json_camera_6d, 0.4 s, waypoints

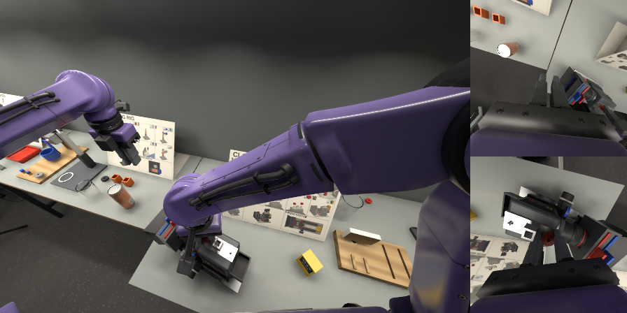R -80 223 433, 0 70 71, -99 8 -7, 25. L -317 10 486, 0 70 71, 99 9 -10, 12. Base. Camera 1537, 0 -70 -71
{"right": {"position": [-0.080, 0.223, 0.433], "rotation": [0.106, 0.706, -0.700, -0.994, 0.076, -0.073], "gripper": 0.025}, "left": {"position": [-0.317, 0.010, 0.486], "rotation": [0.135, -0.705, 0.696, 0.991, 0.095, -0.096], "gripper": 0.012}, "base": [0.000, 0.000, 0.000]}

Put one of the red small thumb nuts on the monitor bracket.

{"right": {"position": [-0.080, 0.223, 0.433], "rotation": [-0.380, 0.657, -0.651, -0.925, -0.267, 0.270], "gripper": 0.000}, "left": {"position": [-0.317, 0.010, 0.486], "rotation": [0.135, -0.705, 0.697, 0.991, 0.095, -0.096], "gripper": 0.012}, "base": [0.000, 0.000, 0.000]}
